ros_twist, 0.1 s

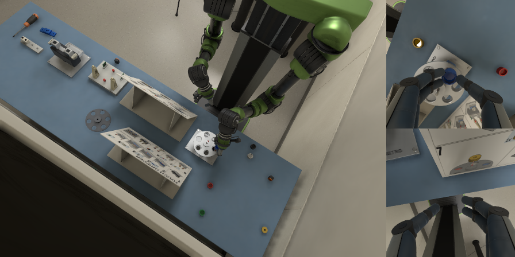R 286 -101 91, 0 0 -100, -9 -100 0, 41, tips 0 -29 146, 12 29 146, -12 29 146. L 472 106 119, 0 0 -100, 88 48 0, 22, tips 0 19 145, 12 -19 147, -12 -20 147. Base. Camera 904 68 1328, -34 -10 -93, -54 84 11

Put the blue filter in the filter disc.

right_twist: {linear: {x: 0.003, y: -0.003, z: -0.001}, angular: {x: 0.00, y: 0.00, z: 0.00}}
right_gripper: {position: 0.041}
right_thumb: {thumb_x: 0.000, thumb_y: 0.000, thumb_z: 0.000}
right_index: {index_x: 0.000, index_y: 0.000, index_z: 0.000}
right_middle: {middle_x: 0.000, middle_y: 0.000, middle_z: 0.000}
left_twist: {linear: {x: 0.096, y: -0.172, z: 0.029}, angular: {x: 0.00, y: 0.00, z: 0.00}}
left_gripper: {position: 0.007}
left_thumb: {thumb_x: 0.000, thumb_y: 0.000, thumb_z: 0.000}
left_index: {index_x: 0.000, index_y: 0.000, index_z: 0.000}
left_middle: {middle_x: 0.000, middle_y: 0.000, middle_z: 0.000}
cmd_vel: {linear: {x: 0.000, y: 0.000}, angular: {z: 0.00}}
